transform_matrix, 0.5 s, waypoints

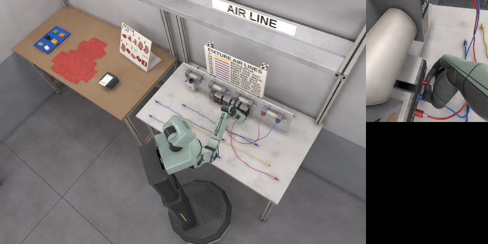R 559 390 48, 20 58 -79, 44 -77 -46, 0, tips 19 42 128, 25 67 131, 8 54 76, -13 52 68. Base. Camera 40 -617 1925, 4 51 -86, 93 -33 -15
matrix: 0.876 0.441 0.195 0.559 0.257 -0.770 0.584 0.390 0.408 -0.461 -0.788 0.048; gripper: 0.000; thumb: 0.019 0.042 0.128; index: 0.025 0.067 0.131; middle: 0.008 0.054 0.076; ring: -0.013 0.052 0.068
base: 0.000 0.000 0.000

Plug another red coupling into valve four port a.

matrix: 0.875 0.443 0.195 0.571 0.258 -0.768 0.585 0.398 0.409 -0.462 -0.787 0.047; thumb: 0.026 0.066 0.115; index: 0.029 0.044 0.115; middle: 0.008 0.054 0.075
